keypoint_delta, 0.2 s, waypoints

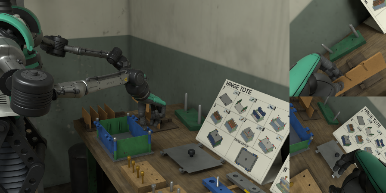R 14 463 1123, 0 100 0, 65 0 76, 31, tips 15 24 124, 24 70 125, 6 70 125, -10 40 66, -22 39 60. L -25 496 1595, 6 100 2, -93 6 -37, 0, tips 15 -41 124, 23 -53 126, 6 -54 125, -10 -41 57, -22 -41 51. Base. Camera 664, 0 31 95, 100 0 0

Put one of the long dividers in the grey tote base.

R500500500497501496503501503t500500500i500500500m500500500r500500500l500500500 L487501449500499500500499498t502484494i498509497m500507497r500499499l500499500
